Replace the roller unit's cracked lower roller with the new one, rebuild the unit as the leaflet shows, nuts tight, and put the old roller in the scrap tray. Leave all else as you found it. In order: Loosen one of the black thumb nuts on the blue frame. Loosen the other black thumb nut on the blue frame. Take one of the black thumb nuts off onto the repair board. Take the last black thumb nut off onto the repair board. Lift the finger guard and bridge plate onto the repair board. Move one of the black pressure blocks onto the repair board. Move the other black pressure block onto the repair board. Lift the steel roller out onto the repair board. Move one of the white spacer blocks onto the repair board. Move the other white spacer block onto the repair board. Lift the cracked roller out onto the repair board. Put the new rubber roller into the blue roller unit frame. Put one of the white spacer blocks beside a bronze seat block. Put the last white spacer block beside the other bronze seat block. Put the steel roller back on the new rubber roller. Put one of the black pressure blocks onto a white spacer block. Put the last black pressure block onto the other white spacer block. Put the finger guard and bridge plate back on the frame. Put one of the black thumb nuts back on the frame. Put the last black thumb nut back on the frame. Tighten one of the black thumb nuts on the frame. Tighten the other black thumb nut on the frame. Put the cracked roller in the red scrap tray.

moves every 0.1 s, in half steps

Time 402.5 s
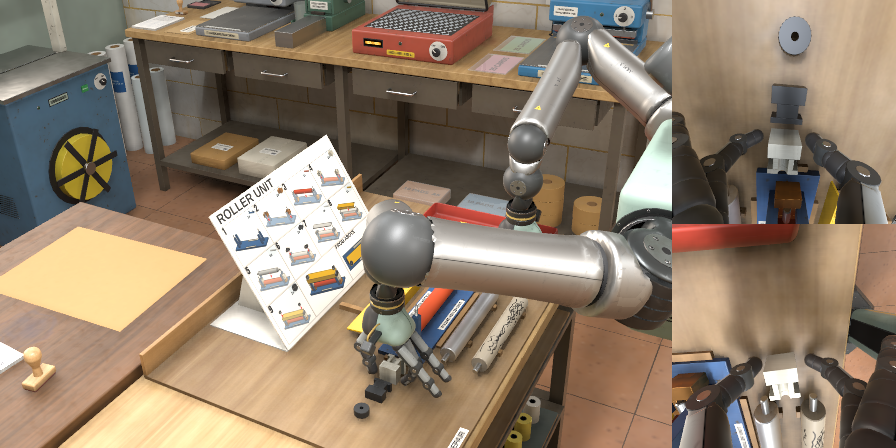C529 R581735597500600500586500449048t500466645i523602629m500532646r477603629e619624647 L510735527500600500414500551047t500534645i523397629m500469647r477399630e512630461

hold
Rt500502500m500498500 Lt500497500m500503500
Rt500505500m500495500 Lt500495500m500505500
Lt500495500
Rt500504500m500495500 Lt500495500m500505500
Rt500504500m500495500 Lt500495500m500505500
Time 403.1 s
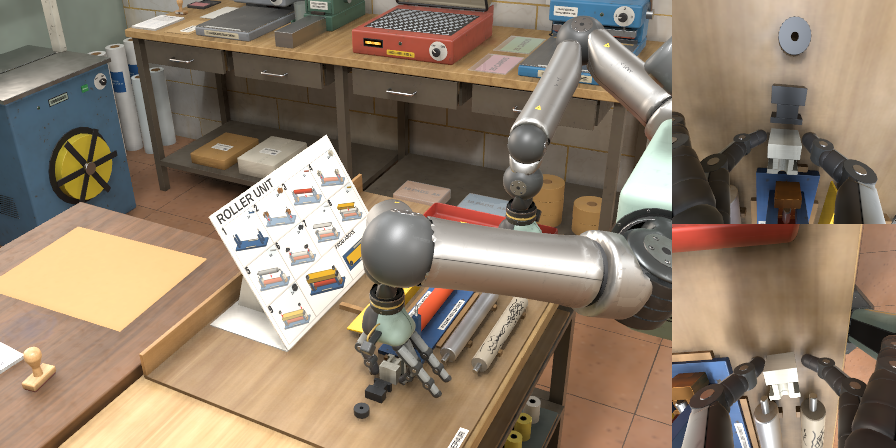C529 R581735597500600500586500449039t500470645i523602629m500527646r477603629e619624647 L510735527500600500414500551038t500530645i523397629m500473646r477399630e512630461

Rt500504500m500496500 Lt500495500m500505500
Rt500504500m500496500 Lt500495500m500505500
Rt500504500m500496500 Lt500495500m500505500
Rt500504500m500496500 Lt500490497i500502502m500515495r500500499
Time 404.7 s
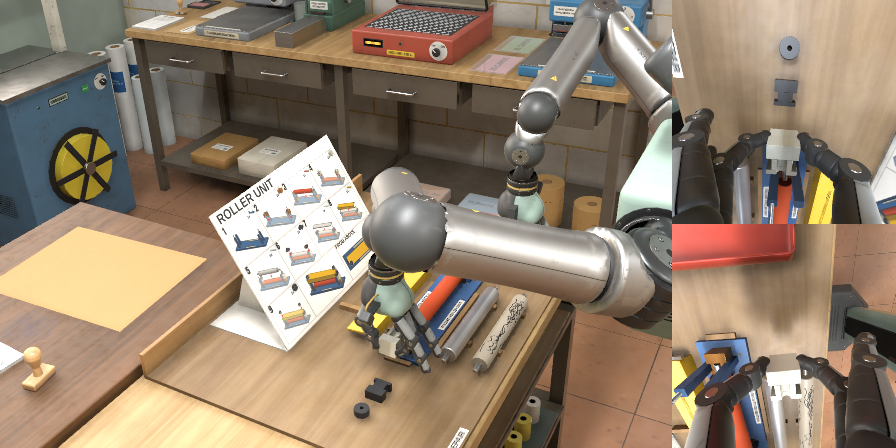C529 R580719597500600500586500449027t500476644i523585642m500520646r477586641e627612645 L509720528500600500414500551026t500523644i523416643m500478646r477414642e516621458

R466418526r500493504 L504412514e520454512
R445442541 L510430532i500503501r500501500e521448531
R429470553 L517460557i500503501r500503502e514456560
R424490556 L524484569r500504502e507472572
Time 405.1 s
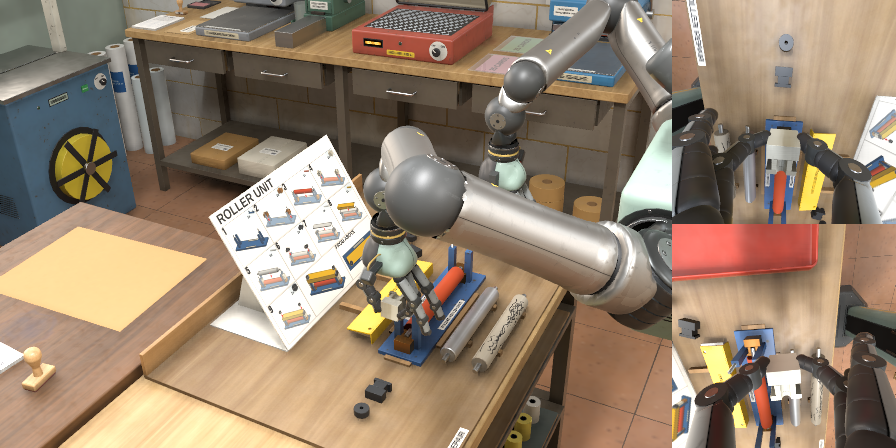C529 R572703603500600500586500449027t500476644i523585643m500520646r477579645e630607643 L511704532500600501414500551026t500523644i523420644m500478646r477415642e520611463

R429498547 L527498561
R443502526 L524504542
R462506494 L518508526
R478510473 L513514514i500501500m500549467r500502501
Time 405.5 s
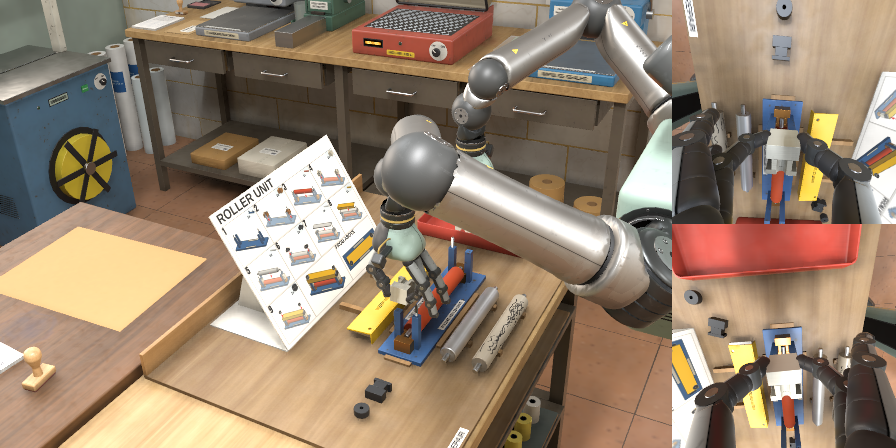C529 R557704612501600499586499449027t500476644i523585643m500520646r477578645e622608640 L516704544500600500414500551026t500523644i523422645m500478646r477419644e520610474

R489516478501502502500 L507520506
R498522491 L504522501
R502524499 L502520499
R502522501 L502518499
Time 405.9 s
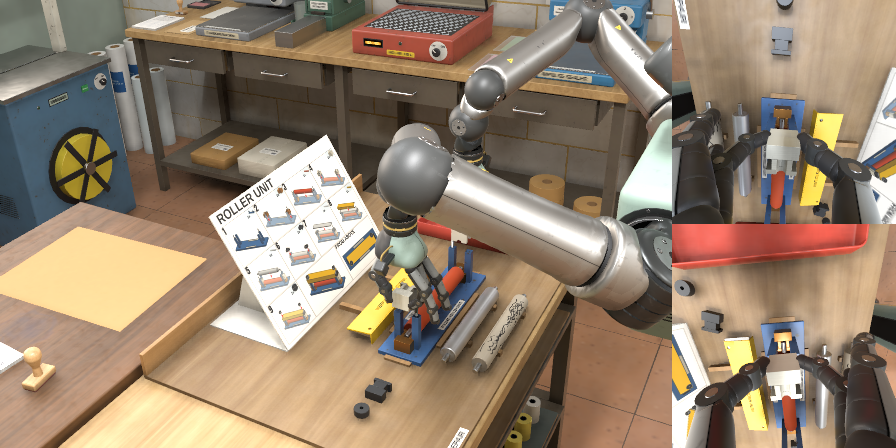C529 R555708608500600500586500448027t500476644i523585643m500520646r477578645e618610640 L517709546500600500414500551026t500523644i523423645m500478646r477421645e519612475

R502518501 L503514497
R500514500 L505512497
R500512500 L505512497
R500510500 L502510499
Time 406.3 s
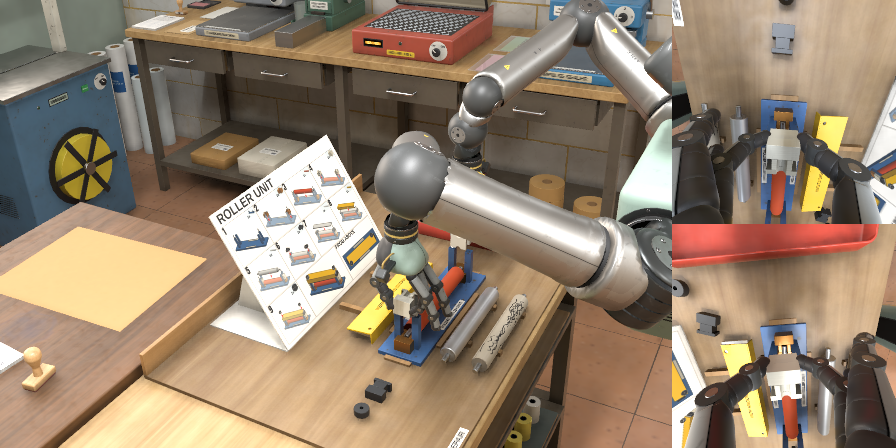C529 R555712609500600500586500448027t500476644i523585643m500520646r477578645e617612640 L517712546500600500414500551026t500523644i523423645m500478646r477421645e518614476

hold
R502500499
hold
hold
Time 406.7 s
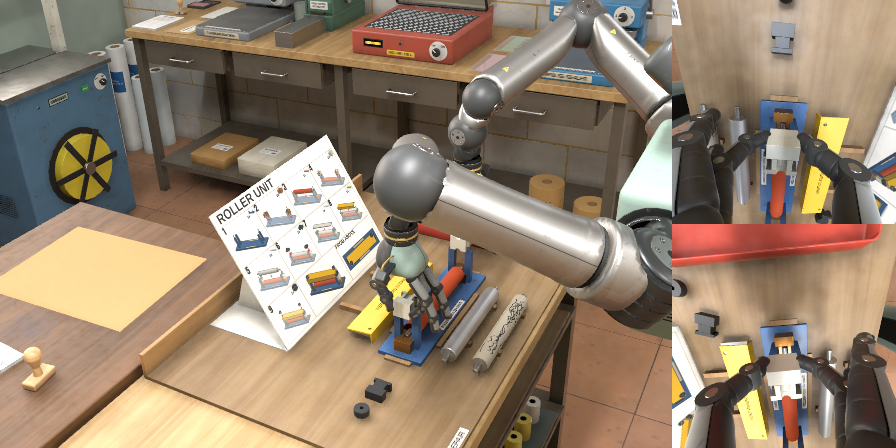C529 R555713609500600500586500448027t500476644i523585643m500520646r477578645e617613640 L517713546500600500414500551026t500523644i523423645m500478646r477421645e518614476

L502498499
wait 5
R504502501496502501500 L501502498501498498500
R504506501494502500500 L501506496504498495500
R504508501496502501500 L503506497
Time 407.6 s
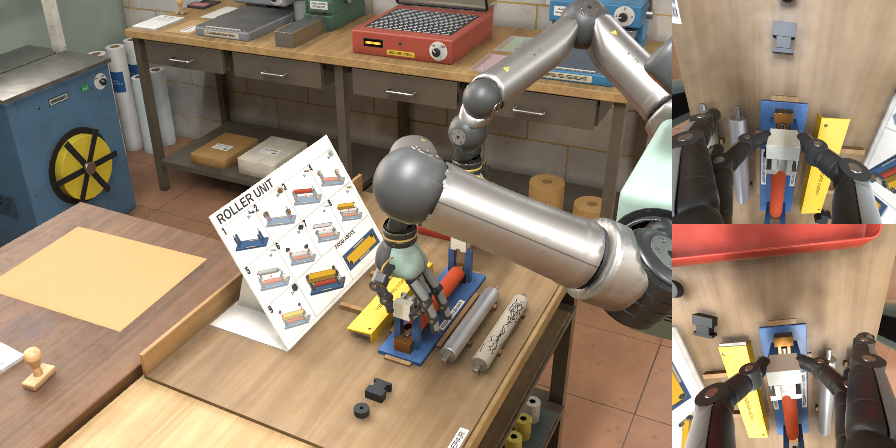C529 R555714609500600497585499448027t500476644i523585643m500520646r477578645e618614642 L517714545502600501414501551026t500523644i523423645m500478646r477421645e517615475

R502506499 L502506499
R502504499 L502506499
R502504499 L502504499
R502506499 L500504500
